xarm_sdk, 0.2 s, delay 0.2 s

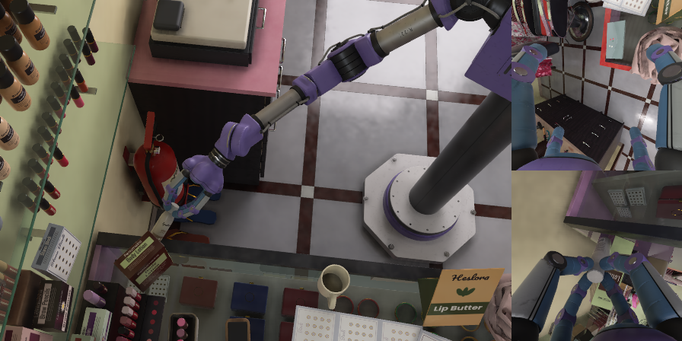R 815 -649 100, 88 -20 -43, 37 86 35, 21, tips 0 -20 177, 20 0 177, 0 20 177, -21 0 177. L 474 416 483, 54 20 -82, -13 -94 -31, 195, tips 0 110 179, 110 0 179, 0 -110 179, -110 0 179. Camera 1099 -205 1555, -33 -20 -92, -57 82 2
right.set_servo_cartesian([815.0, -649.4, 100.0, 141.1, 56.1, 122.9])
right.set_gripper_position(90)
right.move_thumb(0.0, -20.5, 176.9)
right.move_index(19.8, 0.1, 177.3)
right.move_middle(0.2, 19.8, 177.4)
right.move_ring(-20.6, -0.1, 177.2)
left.set_servo_cartesian([473.9, 416.4, 482.5, -159.2, -29.0, -18.1])
left.set_gripper_position(850)
left.move_thumb(0.0, 109.8, 178.8)
left.move_index(109.9, 0.0, 178.8)
left.move_middle(0.0, -109.9, 178.8)
left.move_ring(-109.9, 0.0, 178.8)

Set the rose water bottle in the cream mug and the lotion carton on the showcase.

right.set_servo_cartesian([810.3, -633.1, 101.1, 140.6, 56.0, 122.9])
right.set_gripper_position(25)
right.move_thumb(0.0, -5.4, 168.9)
right.move_index(-11.2, 1.2, 156.3)
right.move_middle(0.9, -8.0, 158.5)
right.move_ring(6.3, -1.2, 160.3)
left.set_servo_cartesian([473.8, 416.5, 482.6, -159.2, -29.0, -18.1])
